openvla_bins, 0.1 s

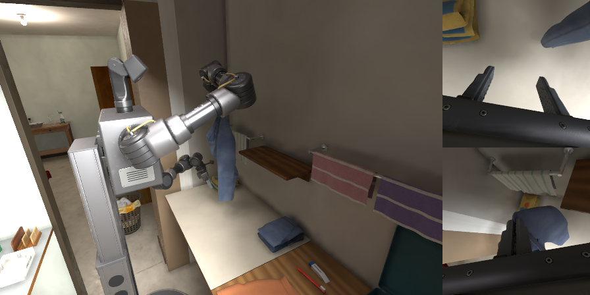R -6 -202 1179, 14 39 91, 82 48 -33, 3. L -77 252 1496, 41 83 37, 21 31 -93, 71. Base. Camera 874, -5 -94 -33

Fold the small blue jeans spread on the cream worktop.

128 128 128 128 128 128 11 128 128 128 128 128 128 164 128 128 128
